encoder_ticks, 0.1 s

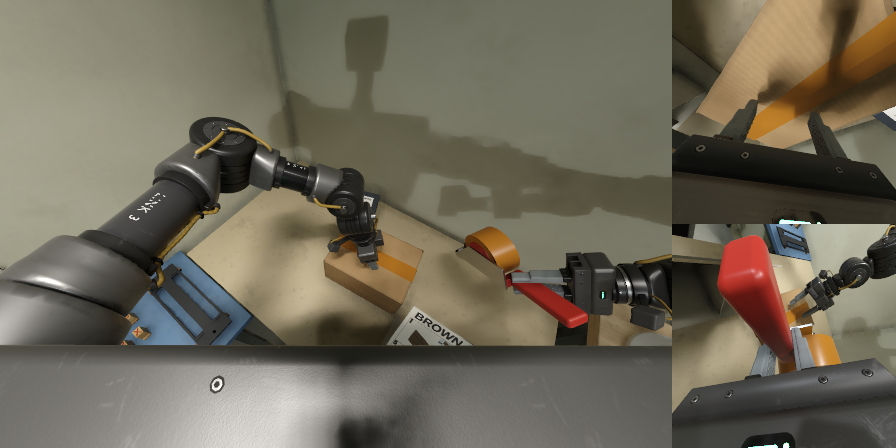R joints 72 107 -97 130 -33 34 -27, 276 -375 337, 21 80 -56, 47 42 78, 22. L joints 82 -5 -112 91 -50 -11 95, 426 -112 166, 3 -32 -95, 100 4 2, 70. Torso joints 899. Base. Head 0 56. Camera 120 0 783, 56 0 -83, 0 -100 0
2873,3269,944,3530,1671,2436,1742,22,2986,1987,770,3087,1485,1917,3134,70,899,0,0,2048,2049,2685

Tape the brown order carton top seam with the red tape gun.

2838,3261,1060,3489,1495,2431,1629,0,2987,1936,750,2988,1458,1995,3073,70,899,0,0,2048,2050,2686
